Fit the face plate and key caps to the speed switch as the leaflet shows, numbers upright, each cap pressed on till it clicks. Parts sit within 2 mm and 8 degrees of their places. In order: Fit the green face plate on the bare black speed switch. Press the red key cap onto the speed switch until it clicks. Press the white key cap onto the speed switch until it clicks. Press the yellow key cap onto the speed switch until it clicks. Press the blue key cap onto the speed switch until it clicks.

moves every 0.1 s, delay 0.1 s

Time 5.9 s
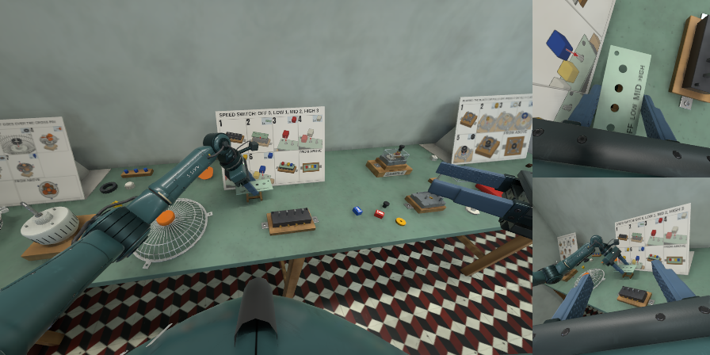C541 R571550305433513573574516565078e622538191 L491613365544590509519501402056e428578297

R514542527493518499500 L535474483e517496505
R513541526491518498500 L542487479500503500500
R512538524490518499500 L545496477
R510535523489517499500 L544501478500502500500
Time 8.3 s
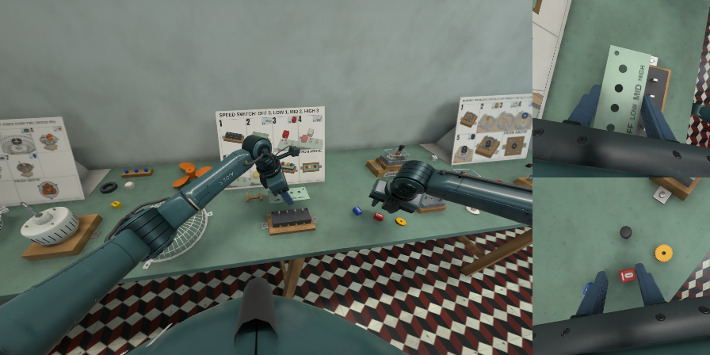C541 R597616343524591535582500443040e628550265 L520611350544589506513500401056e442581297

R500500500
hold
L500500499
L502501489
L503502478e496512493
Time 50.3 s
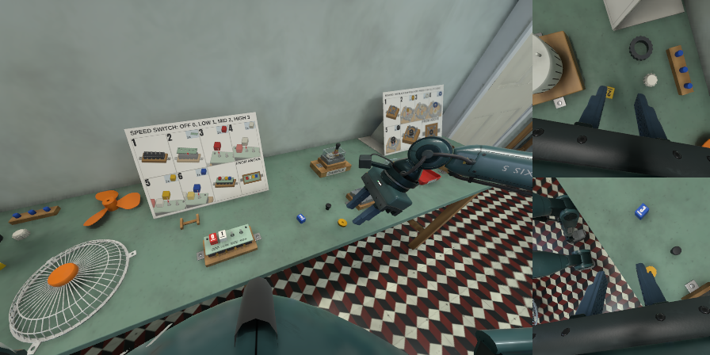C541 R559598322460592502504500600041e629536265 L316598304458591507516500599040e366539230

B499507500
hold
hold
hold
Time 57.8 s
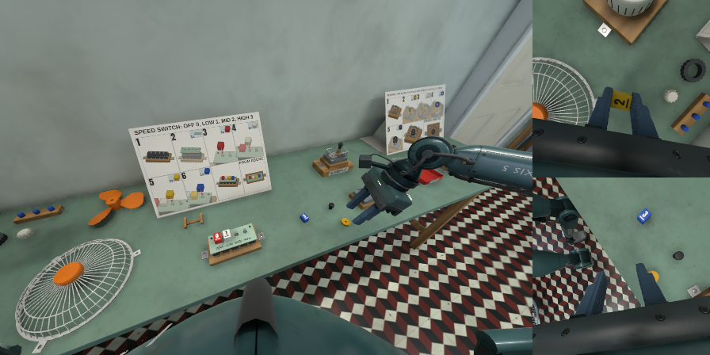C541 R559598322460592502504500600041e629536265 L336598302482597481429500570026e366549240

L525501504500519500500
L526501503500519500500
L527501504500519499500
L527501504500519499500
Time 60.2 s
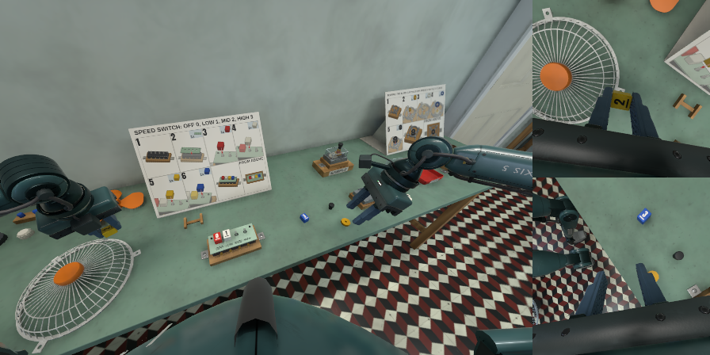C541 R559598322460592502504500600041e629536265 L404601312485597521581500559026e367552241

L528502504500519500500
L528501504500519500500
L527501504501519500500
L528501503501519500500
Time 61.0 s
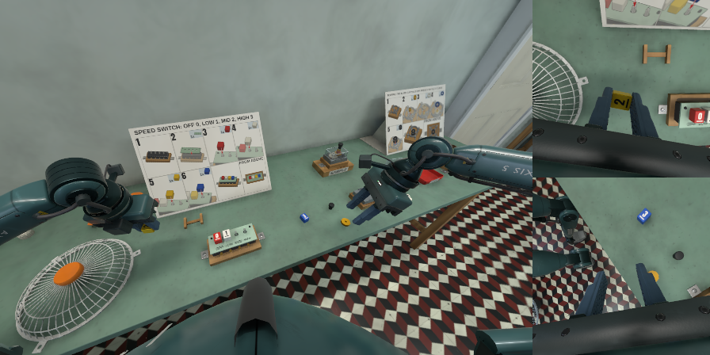C541 R559598322460592502504500600041e629536264 L427602315497596526600500509026e371562251

L528501503500519500500
L528501503500519500500
L528501502501519500500
L528501502500520500500
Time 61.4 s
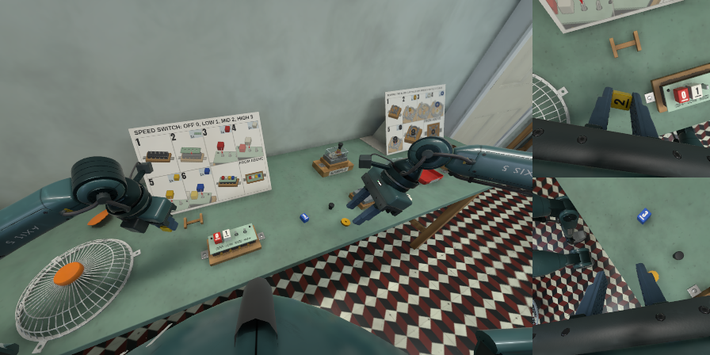C541 R559598322460592502504500600041e629536264 L440602316506596526597500478026e377569260

L528501502500520500500
L527501503500519499500
L527501502500519499500
L528501502501519500500
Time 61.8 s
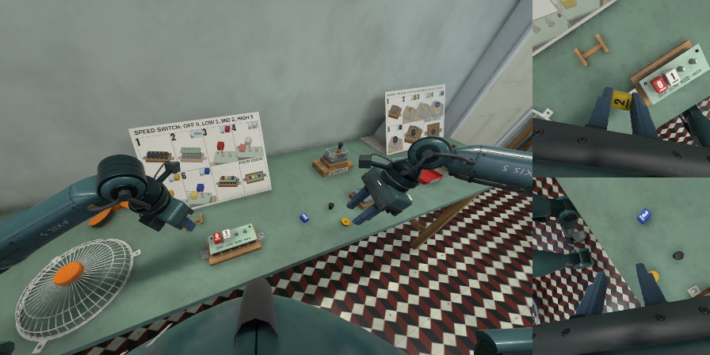C541 R559598322460592502504500600041e629536265 L451602317513596523587500451026e382572267

L528501502501519500500
L527501503500519500500
L527501502500520499500
L527501502500520499500
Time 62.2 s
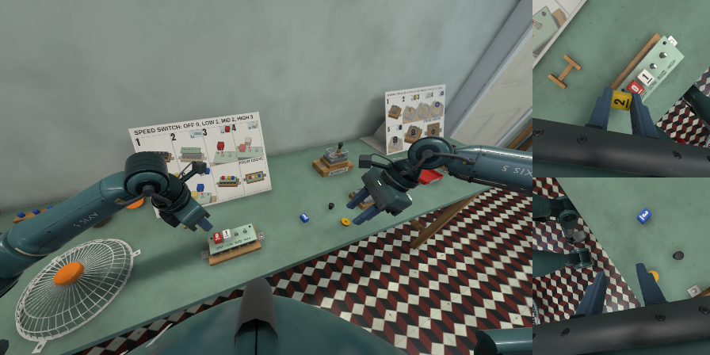C541 R559598322460592502504500600041e629536264 L463603318519596519570500428026e389575275

L528501501500519500500
L527501502501519500500
L527504502501519500500
L524508502500518500500
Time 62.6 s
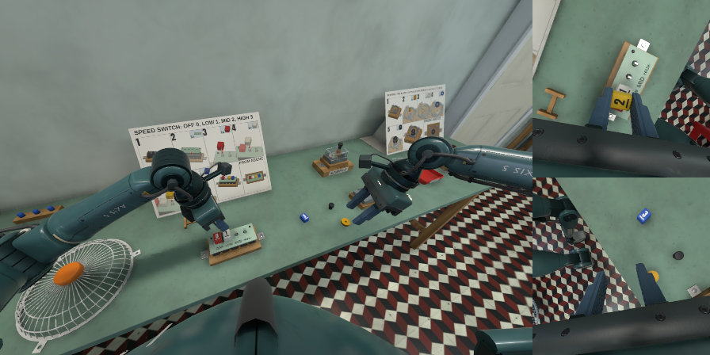C541 R559598322460592502504500600041e629536264 L473604318523596514550500413026e395576280

L517514501500513500500
L509518500500508499500
L503513500500504499500
hold
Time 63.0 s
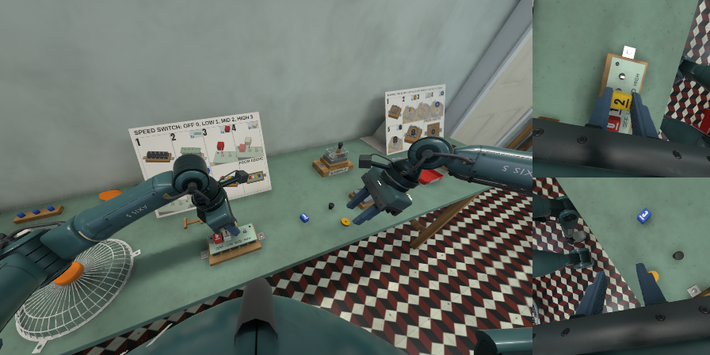C541 R559598322460592502504500600041e629536265 L479610319525596509534500406026e400578283

L500500500
hold
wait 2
L501504501500499500500
L503508502500498500500
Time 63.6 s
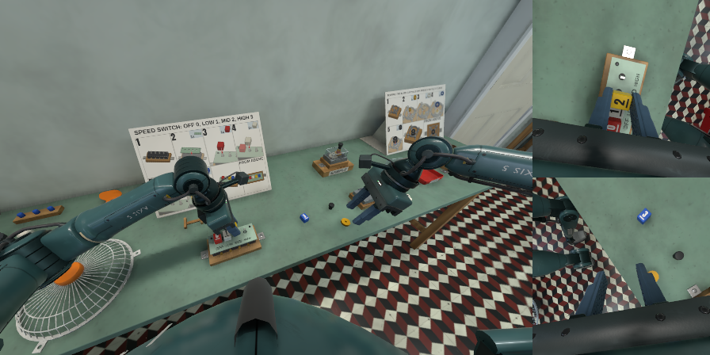C541 R559598322460592502504500600041e629536265 L479610319525596509534500406026e400579283

L502510502
L501510501
L500510500
L500510500
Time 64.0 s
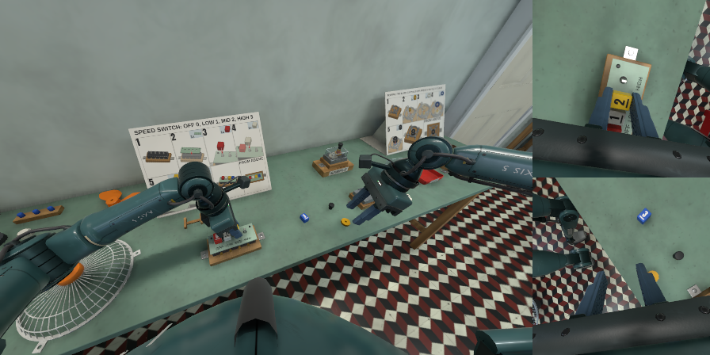C541 R559598322460592502504500600041e629536265 L480614319525596509535500406026e401580282

L500512500
L500511500
L501510500
hold
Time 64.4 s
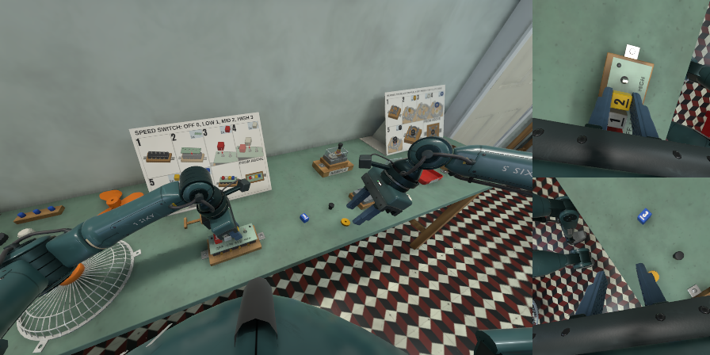C541 R559598322460592502504500600041e629536265 L480616320525596510535501406026e400581282

hold
hold
L500504500
L500500500
L501499500
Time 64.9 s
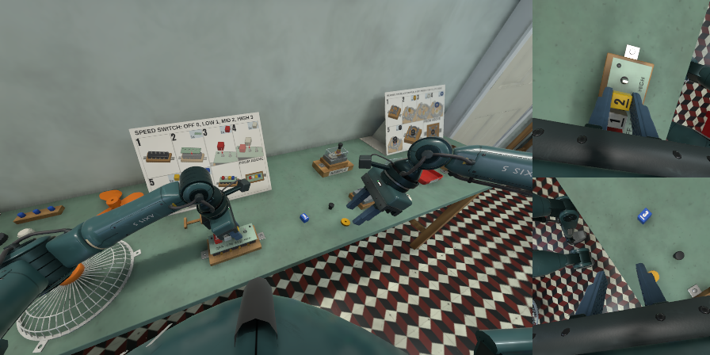C541 R559599322460592502504500600041e629536265 L480616319525596510535500406026e400581282

hold
hold
hold
L500504500
L501507500
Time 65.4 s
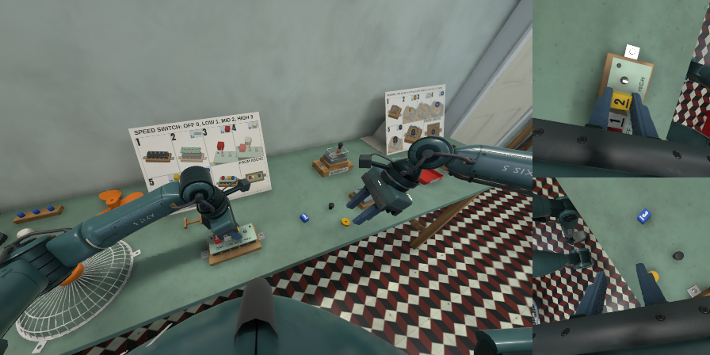C541 R559598322460592502504500600041e629536265 L480616319525596510535500406026e400581281

L500505500
L500502500499500500516
hold
L501501500
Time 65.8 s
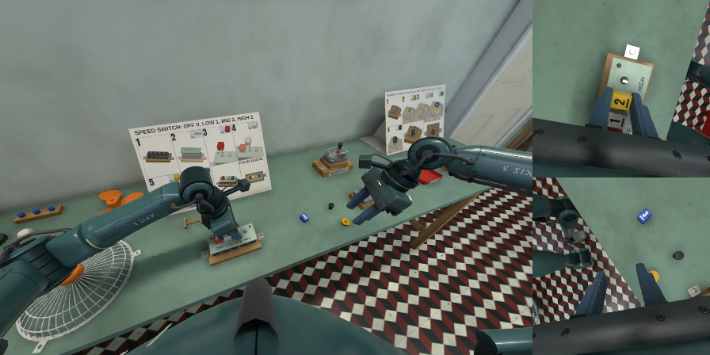C541 R559599322460592502504500600041e629536265 L480616319525596510535500406027e400581281

hold
L500497500
L501486500
L505473502501499499500
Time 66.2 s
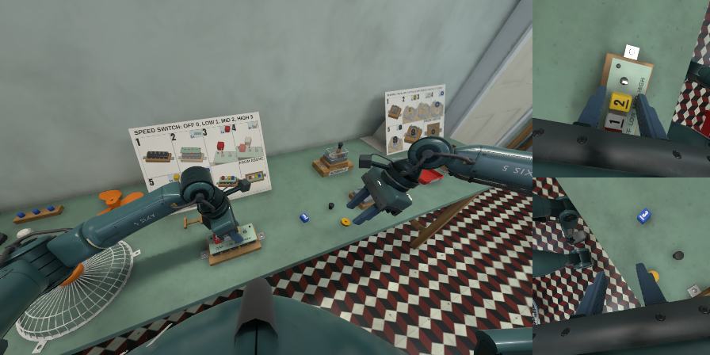C541 R559598322460592502504500600041e629536265 L480616319525596509535500406042e401581282

L520471507501497498500
L537477513501495497510
L548487518502494496500
L553495519502494496500
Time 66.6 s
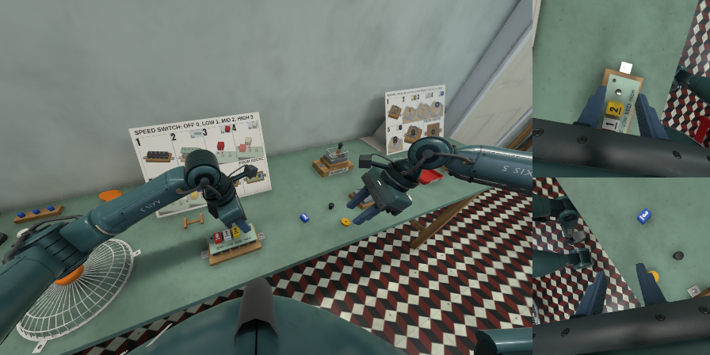C541 R559598322460592502504500600041e629536265 L491605323528595512540500408050e412578291

L554500519502494495500
L555501519503494495500
L554502519503494495500
L551504519503494495500
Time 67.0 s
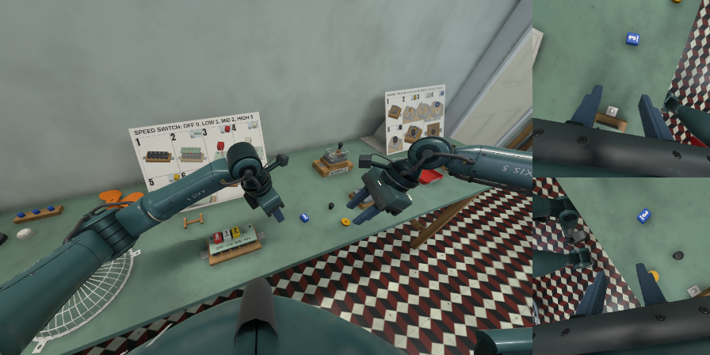C541 R559598322460592502504500600041e629536265 L511605330532593517547500412052e426579296

L541513516502495496500
L530522512502496497500
L518525508
L509523505
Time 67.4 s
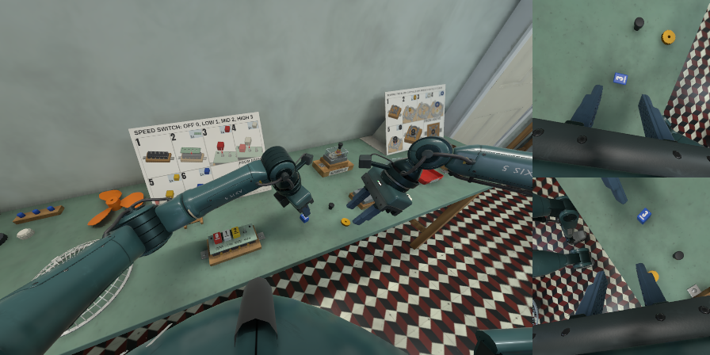C541 R559598322460592502504500600041e629536265 L529611337536591522553500415052e442580298

L503515503
hold
hold
hold
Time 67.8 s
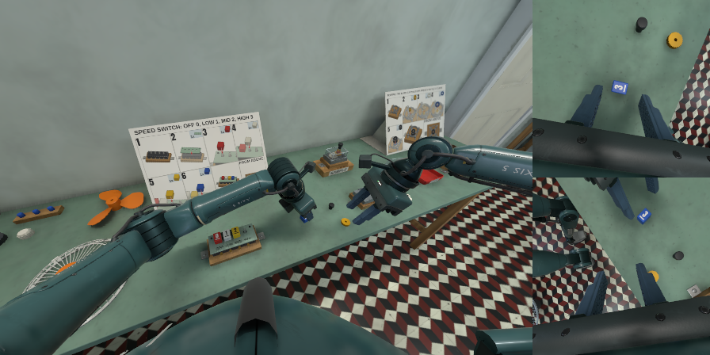C541 R559598322460592502504500600041e629536264 L531616338536591523553500415052e443581297

L503512502500501500500
L507523505
L508526505500501500500
L506522504500501499462
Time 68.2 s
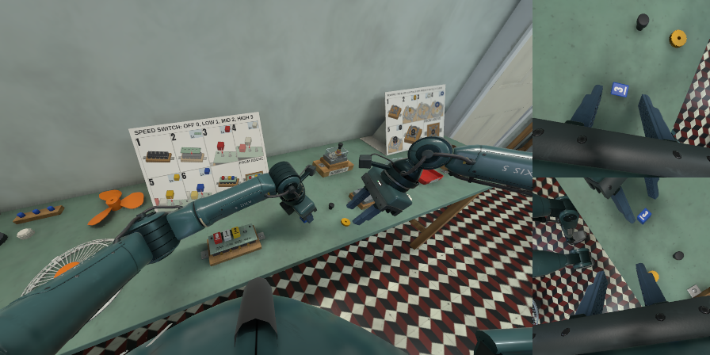C541 R559598322460592502504500600041e629536265 L532621339536591522552500415052e444582296

L503515502
L502508501500500500500
L501503501
hold
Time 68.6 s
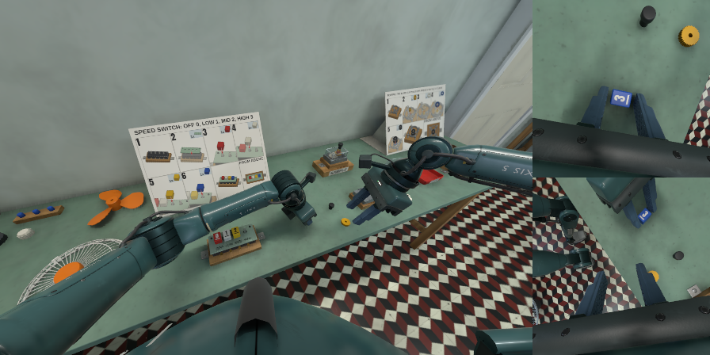C541 R559598322460592502504500600041e629536264 L534627340537590522551500414028e446584295

hold
hold
hold
L500489500
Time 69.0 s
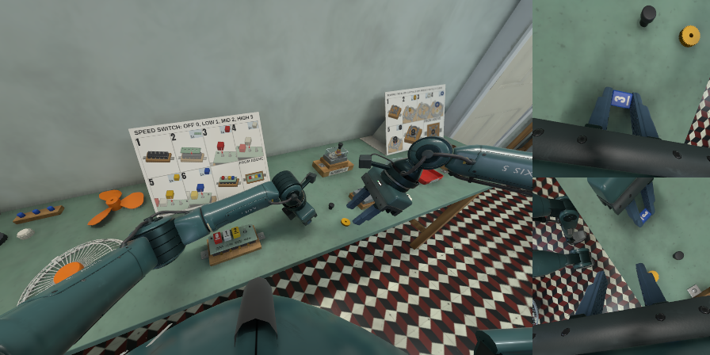C541 R559598322460592502504500600041e629536265 L534627340537590522551500414026e446584295

L499476500e500494504
L497462499500501500500
L493457496500502500500
L481459492500503500500
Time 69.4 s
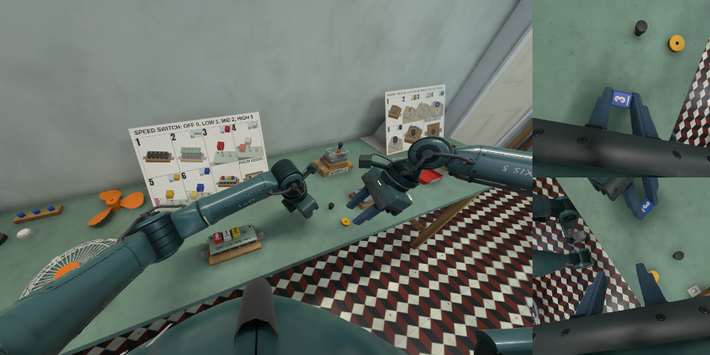C541 R559598322460592502504500600041e629536265 L533616339537590522551500414026e446582296

L469467488500504500500
L459481484500505500500
L454492482500505500500
L452498481499505501500
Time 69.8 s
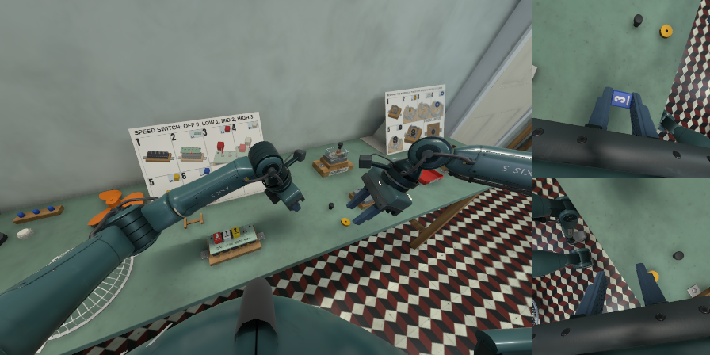C541 R559598322460592502504500600041e629536264 L520604334538590520546500411026e434578298

L452499481499505501500
L452500481500506500500e455505479
L452501481500506500500
L456504482499505500500
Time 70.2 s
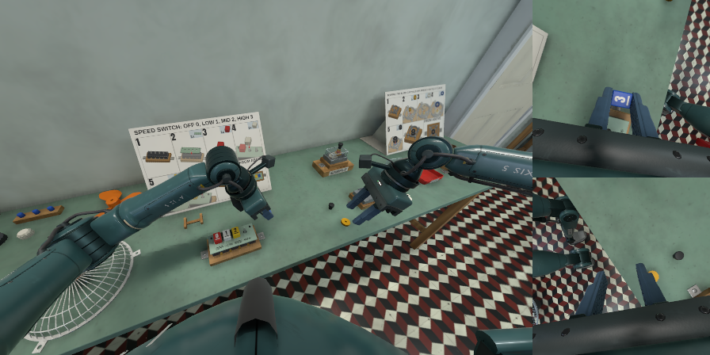C541 R559598322460592502504500600041e629536264 L499603326540590517539501408026e415580291

L462508484499504500500
L475515490500503500500
L489518496
L497513499
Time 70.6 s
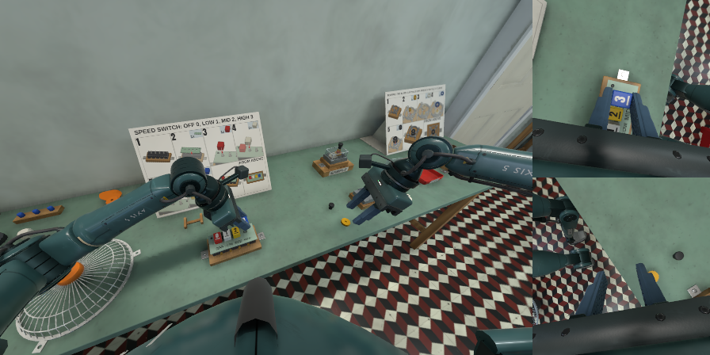C541 R559598322460592502504500600041e629536265 L486609321541590515534500406026e399581280

hold
hold
hold
L501504501
L501508502
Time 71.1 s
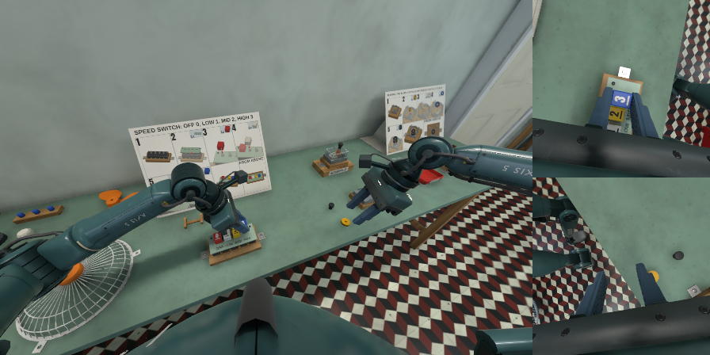C541 R559598322460592502504500600041e629536264 L486610321540590515534500406026e399582280

L500510501
L500510500
L500510500
L500510500
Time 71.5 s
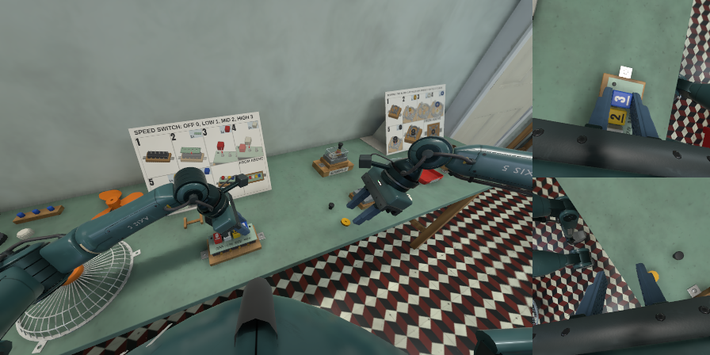C541 R559598322460592502504500600041e629536264 L486614321540590515534500406026e399583279

L500511500
L500510500
L499511500
hold
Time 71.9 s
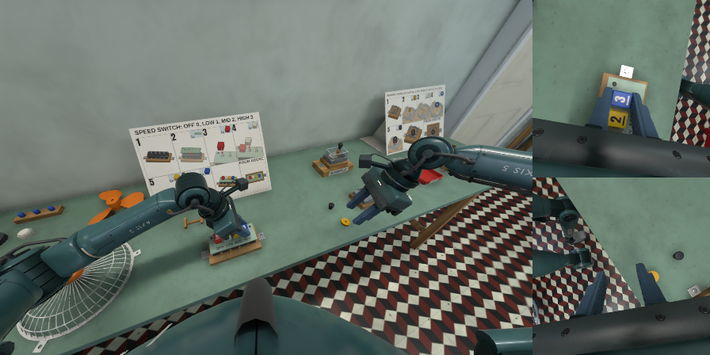C541 R559598322460592502504500600041e629536265 L486616322541590516534501406026e399584278

hold
hold
L500505500
L500500500
L500499500
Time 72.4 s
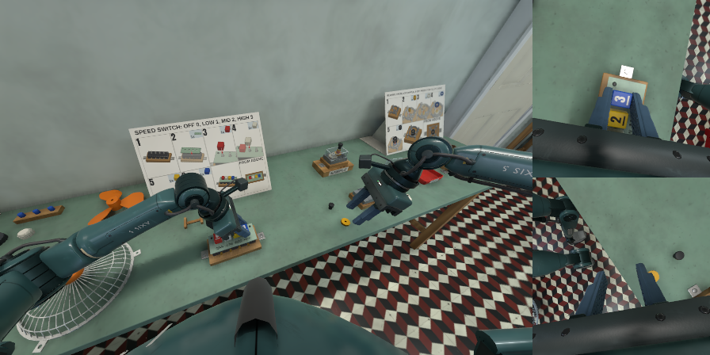C541 R559598322460592502504500600041e629536265 L486616322541590515534500406026e399584278

hold
hold
hold
L500504500
L500507500
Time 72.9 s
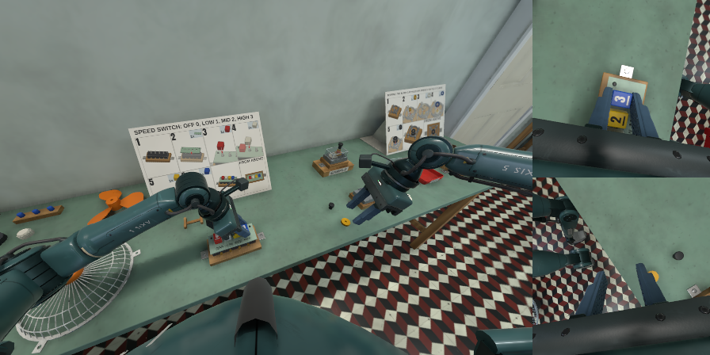C541 R559598322460592502504500600041e629536265 L486616321541590515534500406026e399584278

L500505500
L500502500499500501516
hold
hold
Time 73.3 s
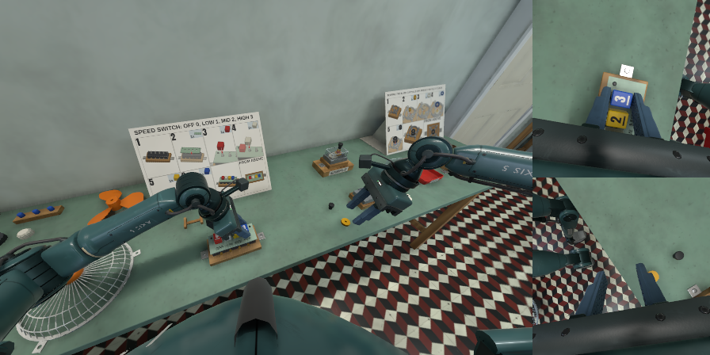C541 R559598322460592502504500600041e629536264 L486616321540590515534500406039e399584278

hold
L500498500
L500488500
L499476500
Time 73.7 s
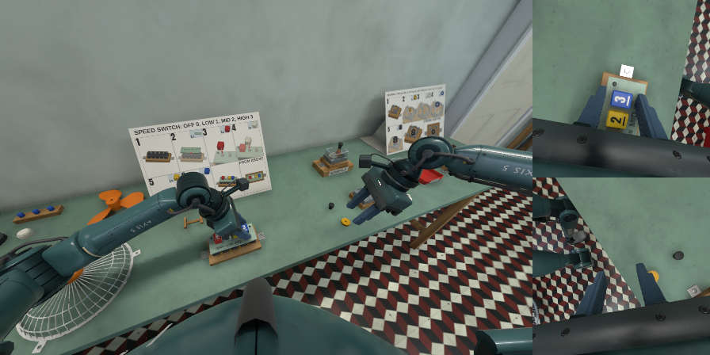C541 R559598322460592502504500600041e629536264 L486616321540590515534500406042e399584278

L496465498
L491458495500500500538
L483458491
L476462487
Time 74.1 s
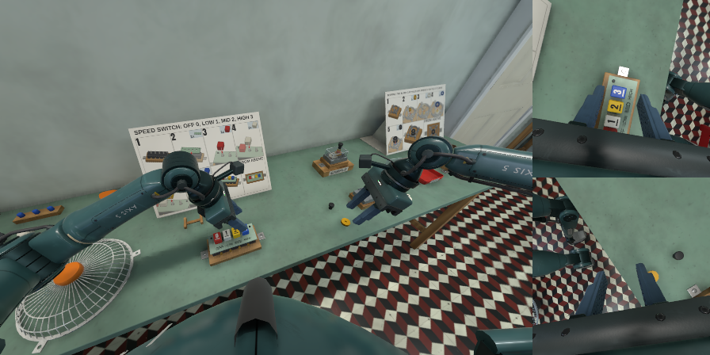C541 R559598322460592502504500600041e629536264 L483600320540590515534500406052e398578281

L471469484500501500500
L469475483
L474482486
L482488490
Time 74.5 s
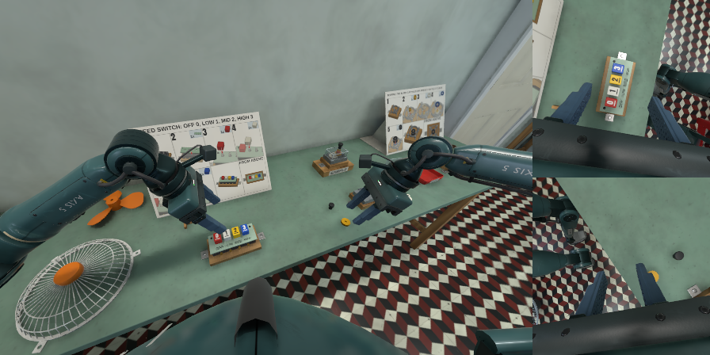C541 R559598322460592502504500600041e629536265 L471588314541590515534500406080e389571277

L491494495
hold
hold
L501501500
hold
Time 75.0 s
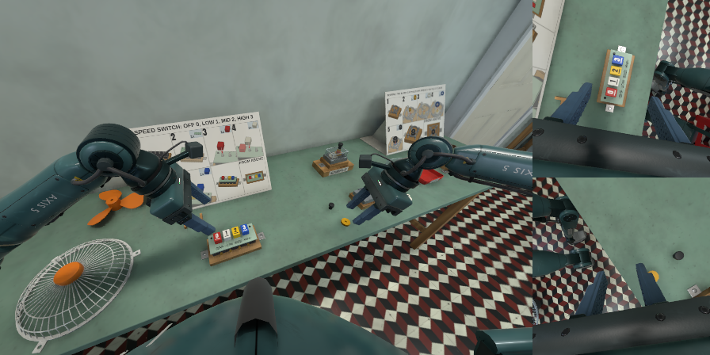C541 R559598322460592502504500600041e629536264 L468585312541590515534500406080e385568273

hold
hold
hold
hold
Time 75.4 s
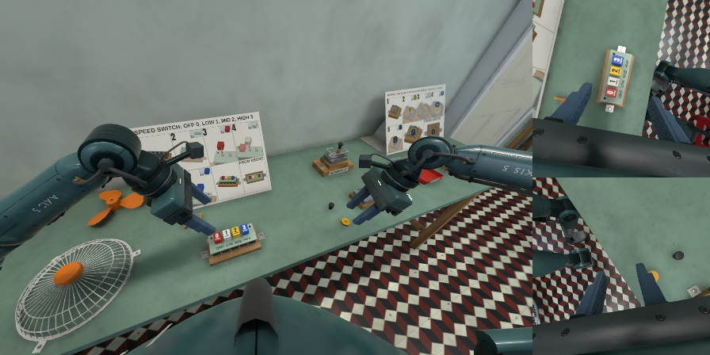C541 R559598322460592502504500600041e629536264 L468586312541590515534500406080e385568274

hold
hold
hold
hold
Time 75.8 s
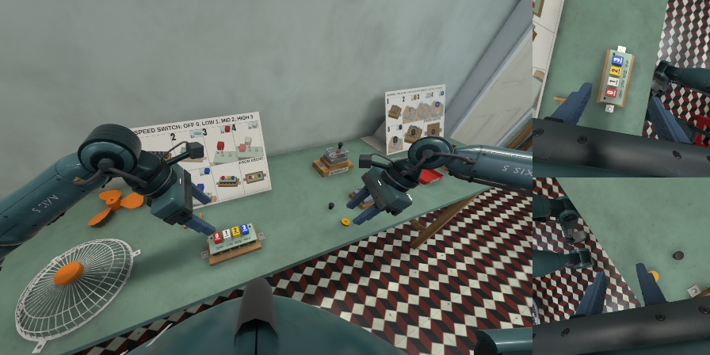C541 R559598322460592502504500600041e629536264 L468586312541590514534500406080e385568274

done
